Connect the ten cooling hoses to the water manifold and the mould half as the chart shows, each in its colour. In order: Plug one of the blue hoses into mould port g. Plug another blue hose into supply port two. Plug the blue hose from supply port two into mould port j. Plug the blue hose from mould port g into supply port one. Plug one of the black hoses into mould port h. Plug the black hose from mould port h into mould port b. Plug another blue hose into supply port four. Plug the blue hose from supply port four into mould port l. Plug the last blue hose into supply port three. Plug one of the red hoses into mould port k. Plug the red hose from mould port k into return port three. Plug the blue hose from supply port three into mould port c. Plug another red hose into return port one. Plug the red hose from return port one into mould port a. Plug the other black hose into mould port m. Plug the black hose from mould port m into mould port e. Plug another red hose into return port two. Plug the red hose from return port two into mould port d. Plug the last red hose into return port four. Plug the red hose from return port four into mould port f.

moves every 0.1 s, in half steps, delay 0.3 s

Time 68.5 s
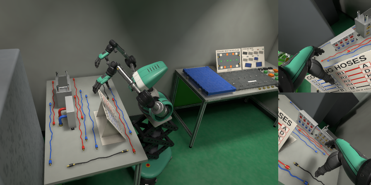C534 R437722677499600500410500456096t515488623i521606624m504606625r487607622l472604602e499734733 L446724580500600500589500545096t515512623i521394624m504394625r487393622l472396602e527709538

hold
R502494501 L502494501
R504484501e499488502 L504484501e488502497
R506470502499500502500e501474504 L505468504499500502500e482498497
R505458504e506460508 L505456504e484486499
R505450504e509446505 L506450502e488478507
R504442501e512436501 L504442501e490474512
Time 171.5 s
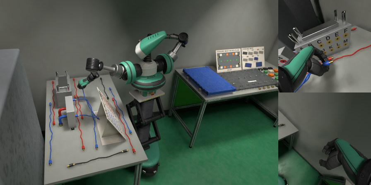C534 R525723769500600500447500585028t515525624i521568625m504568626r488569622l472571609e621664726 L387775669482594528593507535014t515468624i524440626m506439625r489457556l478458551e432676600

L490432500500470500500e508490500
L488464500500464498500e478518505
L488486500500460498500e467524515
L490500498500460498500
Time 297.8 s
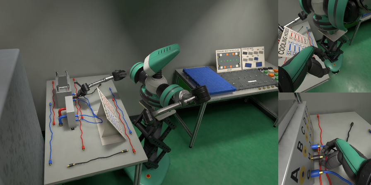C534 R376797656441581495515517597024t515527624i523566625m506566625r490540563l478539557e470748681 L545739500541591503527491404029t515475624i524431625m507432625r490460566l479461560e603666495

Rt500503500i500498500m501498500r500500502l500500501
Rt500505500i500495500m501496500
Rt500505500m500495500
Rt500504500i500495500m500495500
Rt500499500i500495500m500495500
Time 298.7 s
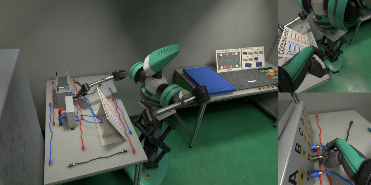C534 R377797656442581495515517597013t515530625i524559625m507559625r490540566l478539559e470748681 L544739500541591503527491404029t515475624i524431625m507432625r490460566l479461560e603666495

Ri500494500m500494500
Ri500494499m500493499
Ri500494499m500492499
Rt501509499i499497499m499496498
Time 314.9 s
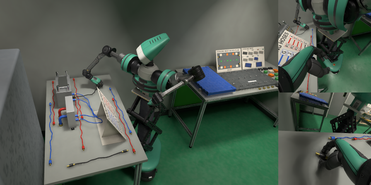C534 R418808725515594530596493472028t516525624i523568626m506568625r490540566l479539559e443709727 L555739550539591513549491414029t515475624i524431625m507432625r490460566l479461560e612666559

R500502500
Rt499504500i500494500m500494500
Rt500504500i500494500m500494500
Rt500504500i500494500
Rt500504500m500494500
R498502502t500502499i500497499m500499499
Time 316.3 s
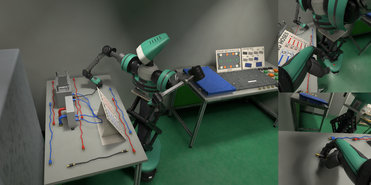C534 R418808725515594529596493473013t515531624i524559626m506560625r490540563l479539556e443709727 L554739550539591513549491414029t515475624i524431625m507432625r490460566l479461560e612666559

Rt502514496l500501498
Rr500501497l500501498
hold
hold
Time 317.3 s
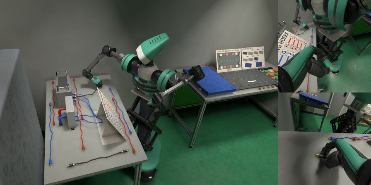C534 R418807725515594529596493472013t515531625i524558626m507560625r490542556l478542551e443709727 L554739550539591513549491414029t515475624i524431625m507432625r490460566l479461560e612666559

R492412483500486500500e526468520
R488398472500478500500t503515495m499493497
R485394464500470500500t503517495i498491497m499492497
R482398457502464498500t503519494i498490497
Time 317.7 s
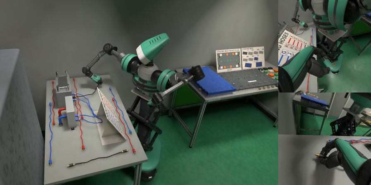C534 R416792723513594530598493479013t515531625i524558626m507560625r490543556l478542551e447702730 L554739550539591513549491414029t515475624i524431625m507432625r490460566l479461560e612666559

R480408455502462498500i498489496m499491496e501478494
R480430453500460500500e492476485
R482452455500460500500e485476478
R482476457500460498500e479486475
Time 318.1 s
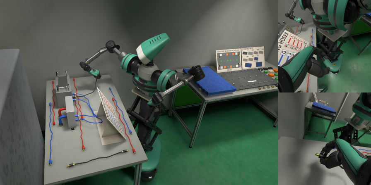C534 R413774715506594533600494501013t515531624i524558626m506560626r490543556l478542551e450697732 L554739550539591513549491414029t515475624i524431625m507432625r490460566l479461560e612666559

R484490457500460498500t502517495i498491497m500493497e477492475
R483498459500458500500t502515495i498492497m500494497e479496477
R483500459500458500500t502514496i498493498e481494477
R483500459498460500500e480492473
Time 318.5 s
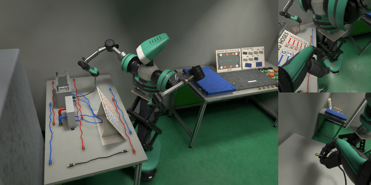C534 R408767705495594533594493533013t515531624i524558626m506560625r490543556l478542551e446694727 L554739550539591513549491414029t515475624i524431625m507432625r490460566l479461560e612666559

R483500459498460500500e482486471
R483500461498460500500i499492497m500494498e484480470
R483500461500460500500t501514496e484478468
R483498461500460502500e489470466
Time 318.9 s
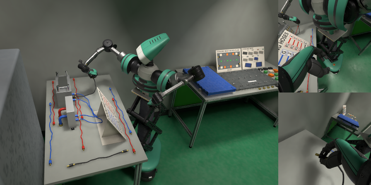C534 R405767698487594530582493556013t515531624i524558626m506560625r490543556l478542551e442692722 L554739550539591513549491414029t515475624i524431625m507432625r490460566l479461560e612666559

R483498461498460502500e491460460
R483498461498458500500e494454455
R483498459498458500500t502516495i498492497m500493497e496464459
R483500459498460500500t502518494i498491497m500492496e496482473
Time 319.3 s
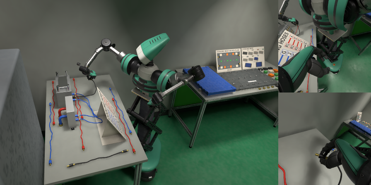C534 R401768690478594525563494577013t515531624i524558626m506560626r490543556l478542551e439686714 L554739550539591513549491414029t515475624i524431625m507432625r490460566l479461560e612666559

R481500461498460500500t502514496i498492498m500494497
R481500463500460500500
R481502461500458502500i498492497
R481504461498458502500
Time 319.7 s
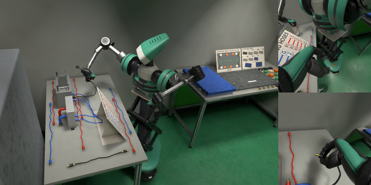C534 R396768680472594517534494594013t515531624i524558626m507560625r490543556l478542551e438681708 L554739550539591513549491414029t515475624i524431625m507432625r490460566l479461560e612666559

R481506459498460500500
R481510459498460500500t502516495i499491497m499493497
R480514457498458500500t502514496i499492498m499494498
R478520457500458500500t502515495i498492497m499494497e489514492
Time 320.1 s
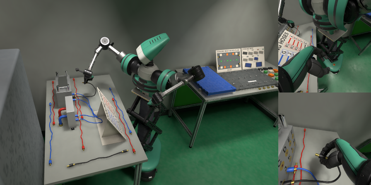C534 R393769672468594508509494599013t515531624i524558626m507560625r490543556l478542551e437681705 L554739550539591513549491414029t515475624i524431625m507432625r490460566l479461560e612666559

R478522457500462500500t502517495i498491497m500492497
R483520463498468500500t502519494i498490496m500491496
R488516472498476502500
R494508485498486502500
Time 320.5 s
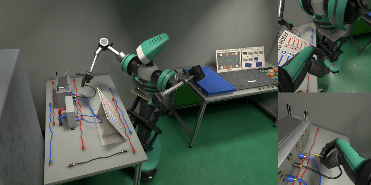C534 R388772663468595499480494598013t515531624i524558626m506560625r490543556l478542551e435683703 L554739550539591513549491414029t515475624i524431625m507432625r490460566l479461560e612666559

Rt502517495i498491497m499493497
Rt502514496i498493498m499494498
hold
Ri499492497m500494497
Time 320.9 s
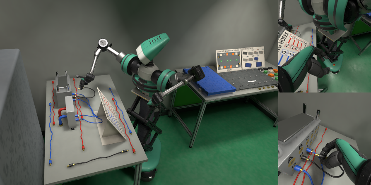C534 R386775659467594495469495595013t515531624i524558626m507560625r490543556l478542551e434683702 L554739550539591513549491414029t515475624i524431625m507432625r490460566l479461560e612666559

R498500500
R487504494500502500500
R475508490500504502500
R462514485499506506500
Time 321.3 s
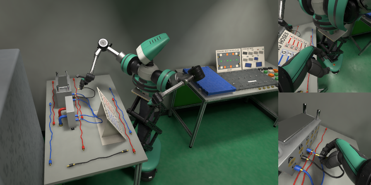C534 R386775659467594494469495595013t515531624i524558626m506560625r490543556l478542551e434683702 L554739550539591513549491414029t515475624i524431625m507432625r490460566l479461560e612666559

R454514480497506506500
R456512480497504504500
R464506485499502504500t502516495i498491497m499493497
R473502490t502518494m499492497
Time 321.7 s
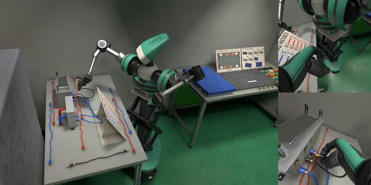C534 R379777656465593495473495596013t515531624i524558626m507560625r490543556l478542551e431685696 L554739550539591513549491414029t515475624i524431625m507432625r490460566l479461560e612666559

R481500493t502514496i498492498m500494498
R486498496
R492500497i498492497
R494498497t503515496m499493497
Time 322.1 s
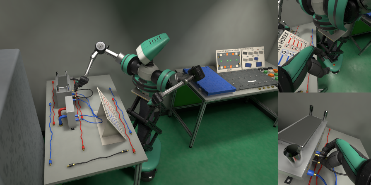C534 R373778654463593495473494596013t515531624i524558626m506560626r490543556l478542551e429686691 L554739550539591513549491414029t515475624i524431625m507432625r490460566l479461560e612666559

Rt504517494i499491496m499492496
Rt504519494i499490496m499491496
Rt504520493
R498500500
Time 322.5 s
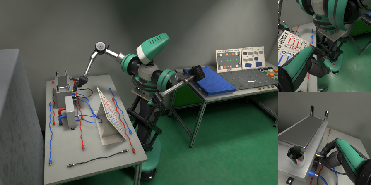C534 R372778654463593495474494596013t514531624i523558626m506560625r490543556l478542551e429686691 L555739550539591513549491414029t515475624i524431625m507432625r490460566l479461560e612666559

R510500503t505519494
R523500507
R542500514t504517495i498491497m500493497
R552498517t503514496i498492498m500494498
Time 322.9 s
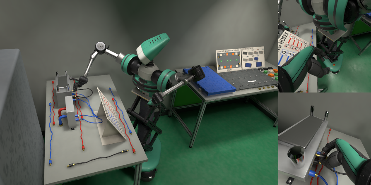C534 R373778654463593495473494596013t515531624i524558626m506560625r490543556l478542551e429686691 L555739550539591513549491414029t515475624i524431625m507432625r490460566l479461560e612666559

R539498513
Rt502516495i498491497m499493497
R502500500t502514496i498492497m499494497
hold
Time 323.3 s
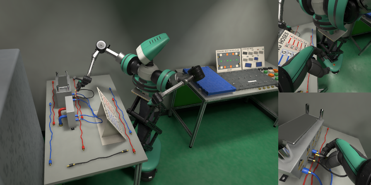C534 R381778656463593495473494596013t516531624i524558626m507560626r490543556l478542551e431685696 L554739550539591513549491414029t515475624i524431625m507432625r490460566l479461560e612666559

hold
R498498500497498508500
R494498501496494516500
R492498503493488523500
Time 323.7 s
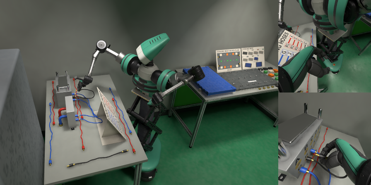C534 R381778656463593495473494596013t515531624i523558626m506560625r490543556l478542551e431685696 L554739550539591513549491414029t515475624i524431625m507432625r490460566l479461560e612666559

R490498501492486529500
R490498501489484533500
R488498500489484533500
R488498500488484531500
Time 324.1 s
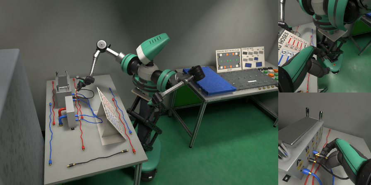C534 R379778656450586488468494594013t515531624i523558626m506560625r490543556l478542551e432685698 L554739550539591513549491414029t515475624i524431625m507432625r490460566l479461560e612666559

R488498500488484531500
R484498498490488525500
R482498496492492517500t502515495
R482498496495496509500t502514496
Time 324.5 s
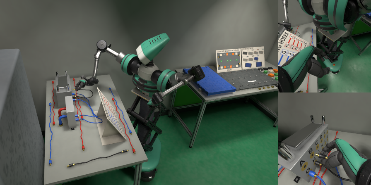C534 R376777656433569474457493590013t515531624i523558626m506560625r490543556l478542551e432686700 L554739550539591513549491414029t515475624i524431625m507432625r490460566l479461560e612666559

R488500498
hold
hold
hold
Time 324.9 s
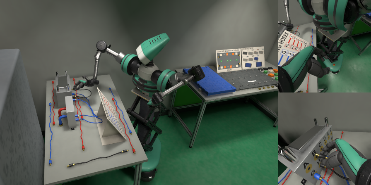C534 R372776655430565470456493589013t515531624i523558626m506560625r490543556l478542551e432687700 L554739550539591513549491414029t515475624i524431625m507432625r490460566l479461560e612666559

R498500500
R496500497
hold
Rt502515495
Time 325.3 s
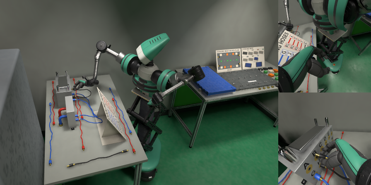C534 R372776655430565470456493589013t515531624i523558626m506560625r490543556l478542551e431688700 L554739550539591513549491414029t515475624i524431625m507432625r490460566l479461560e612666559

Rt503517495i499491497m500493497
Rt503519494i499490496m500492497
hold
Rt503520493i498490496
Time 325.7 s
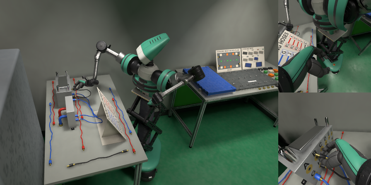C534 R372776655430565471456493589013t514531624i523558626m506560625r490543556l478542551e431688700 L555739550539591513549491414029t515475624i524431625m507432625r490460566l479461560e612666559

R496498499m499491496
hold
Rt505519494
R498500498
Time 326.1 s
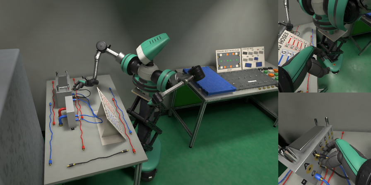C534 R372776655430565470456493589012t513531624i524557626m507561626r490543556l478542551e431688700 L554739550539591513549491414029t515475624i524431625m507432625r490460566l479461560e612666559

hold
hold
R504498501
R514498504
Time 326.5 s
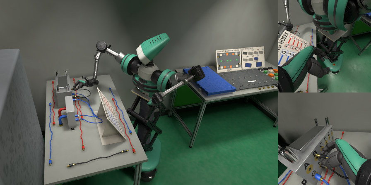C534 R372776655430565470456493589012t513531624i523557625m506560626r490543556l478542551e431688700 L555739550539591513549491414029t515475624i524431625m507432625r490460566l479461560e612666559

R520500505503504492500t505517495i499491497m500492496
R523502505508510483500t504514496i499492498m500494497
R518500502512514475500t504515495i498492497
R514500502512514471500i498491497
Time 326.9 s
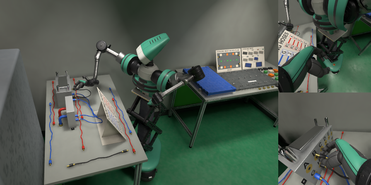C534 R374776655431566471456493590013t515531624i524558626m506560625r490543556l478542551e432687701 L554739550539591513549491414029t515475624i524431625m507432625r490460566l479461560e612666559

R512502500510514469500t503517494i498490496m499493497
R512502500510516469500t502515496i499491497m499494498
R512502500510516469500t502514496
R510500499508514469500t502516495i498491497m500493497
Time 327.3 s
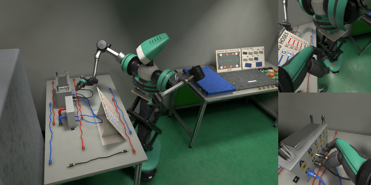C534 R378777656442580483464494593013t516531624i524558626m506560625r490543556l478542551e432685699 L554739550539591513549491414029t515475624i524431625m507432625r490460566l479461560e612666559

R508500499508512475500t503514496i498492497m500494497
R506500499505508480500
hold
R502500500501502496500t502515496m500495498
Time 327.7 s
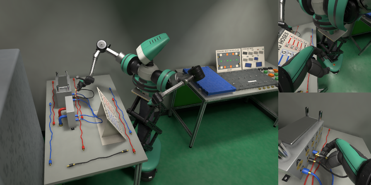C534 R381778657459591493472494596013t515531624i524558626m506560625r490543556l478542551e431685697 L554739550539591513549491414029t515475624i524431625m507432625r490460566l479461560e612666559

hold
hold
R486500496500498498500
R471498490501498496500
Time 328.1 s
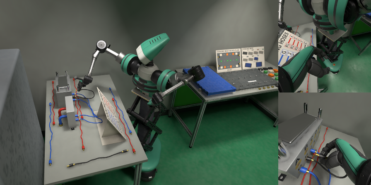C534 R382778657464593495474495596013t516531624i524558626m507560625r490543556l478542551e431685696 L554739550539591513549491414029t515475624i524431625m507432625r490460566l479461560e612666559

R463498487503498494500
R465498487
R471500490500498498500
R479500493
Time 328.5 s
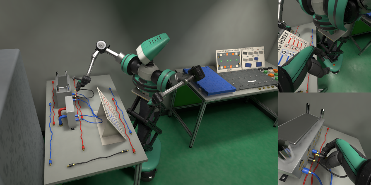C534 R376778655466594496473494596013t516531624i524558626m507560625r490543556l478542551e430686693 L554739550539591513549491414029t515475624i524431625m507432625r490460566l479461560e612666559

R486498496
R492498497
R494498497t502515495
Rt503517495i498491497m499493497
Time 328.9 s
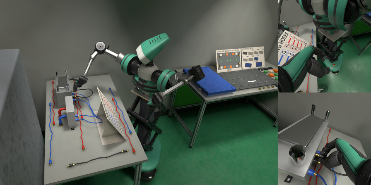C534 R372778653467594496472495596013t515531624i524558626m507560625r490543556l478542551e429686691 L554739550539591513549491414029t515475624i524431625m507432625r490460566l479461560e612666559

Rt503519494i498490497m499492497
Rt504520493i498489496m499491496
hold
R506500501
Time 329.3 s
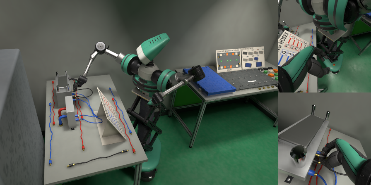C534 R372778653467594496472495596013t514531624i523558626m506560625r490543556l478542551e429686690 L555739550539591513549491414029t515475624i524431625m507432625r490460566l479461560e612666559

R521500507
R542500514t503516495i499491497m500493497
R560500520t503514496i499492497m500494497
R550498517i499491497
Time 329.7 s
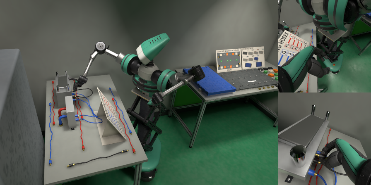C534 R374778654467594495472495596012t515531624i523558626m506560625r490543556l478542551e430686692 L554739550539591513549491414029t515475624i524431625m507432625r490460566l479461560e612666559

R527498510t502517495m500493497
R506500503t502519494i498489496m499492497
Rt502514496i498492497m499495498
Rm499494498
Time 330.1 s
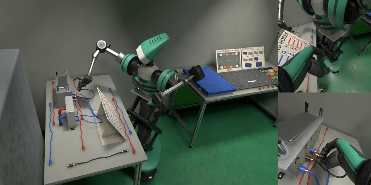C534 R383778657466594495472495596013t516531624i524558626m507560625r490543556l478542551e431685697 L555739550539591513549491414029t515475624i524431625m507432625r490460566l479461560e612666559

hold
hold
R487498494500504498500
R469496488501506496500
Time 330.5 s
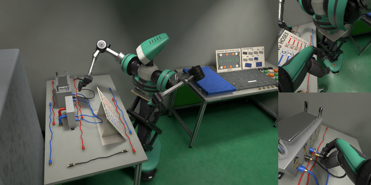C534 R383778657467594496472495596013t515531624i524558626m506560626r490543556l478542551e431685697 L554739550539591513549491414029t515475624i524431625m507432625r490460566l479461560e612666559

R460496484503506496500
R460496484502504498500
R467498489
R477498493498502500500
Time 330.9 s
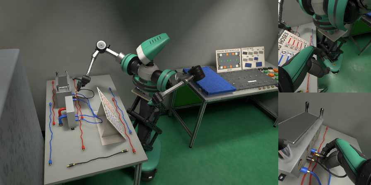C534 R378778655468595497475494597013t515531624i523558626m506560626r490543556l478542551e430685693 L554739550539591513549491414029t515475624i524431625m507432625r490460566l479461560e612666559

R486498496
R490498497500500500500
hold
Rt503515495m500493497
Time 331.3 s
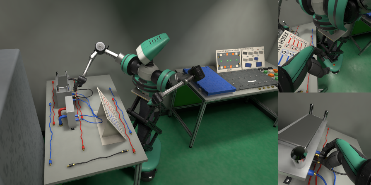C534 R373778653469595498477495597013t515531624i523558626m506560626r490543556l478542551e429686689 L554739550539591513549491414029t515475624i524431625m507432625r490460566l479461560e612666559

Rt503517495i498491497
Rt503519494i498490497m500492496
Rt503517495i499491497
R500500500t504518494i499490496
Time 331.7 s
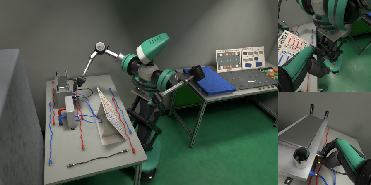C534 R372777653469595498476494597013t515531624i523558626m506560626r490543556l478542551e429686688 L555739550539591513549491414029t515475624i524431625m507432625r490460566l479461560e612666559

R508500503t504520493
R519500507t503519494
R537500513t502514496i498492498m499494498
R548500517
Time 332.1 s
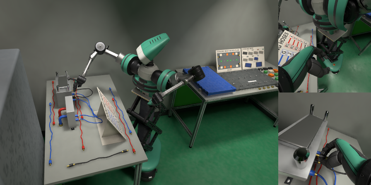C534 R373777653469595498476494597013t515531624i524558626m507560625r490543556l478542551e429686689 L554739550539591513549491414029t515475624i524431625m507432625r490460566l479461560e612666559

R552498517
R544500514t502515495i499491497m500493497
R525500510t502516495
R508500503t502514496i499492497m500494497
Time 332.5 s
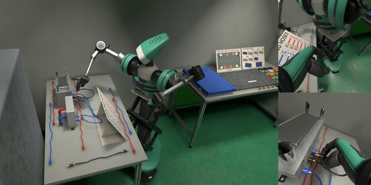C534 R381777656469595498476494597013t515531624i523558626m506560626r490543556l478542551e431685694 L554739550539591513549491414029t515475624i524431625m507432625r490460566l479461560e612666559

hold
hold
hold
R484500496
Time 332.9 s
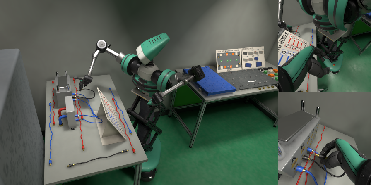C534 R385778657469595498476494597013t515531624i524558626m507560625r490543556l478542551e431684696 L554739550539591513549491414029t515475624i524431625m507432625r490460566l479461560e612666559

R467500489500502500500
R454502485
R452502483500502500500
R460500486t502515495i498492497
